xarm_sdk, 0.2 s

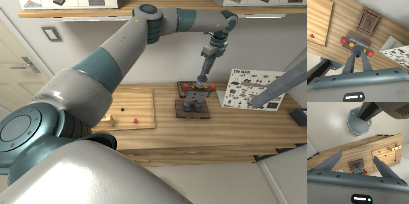R 410 -108 1360, -4 19 -98, -26 95 20, 128. L 762 143 1140, 0 0 -100, 93 -36 0, 25. Base. Head 36 51. Camera 119 45 1581, 50 37 -78, 59 -81 0
right.set_servo_cartesian([409.5, -108.0, 1360.2, 168.7, 0.9, -164.8])
right.set_gripper_position(850)
left.set_servo_cartesian([761.6, 143.5, 1139.8, 179.9, 0.1, 69.2])
left.set_gripper_position(165)
base.move(0.0, 0.0, 0.0)
head.move(36.3, 50.9)

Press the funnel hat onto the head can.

right.set_servo_cartesian([409.7, -108.1, 1360.1, 168.8, 0.9, -164.8])
left.set_servo_cartesian([759.7, 152.9, 1140.7, 179.9, 0.0, 69.2])
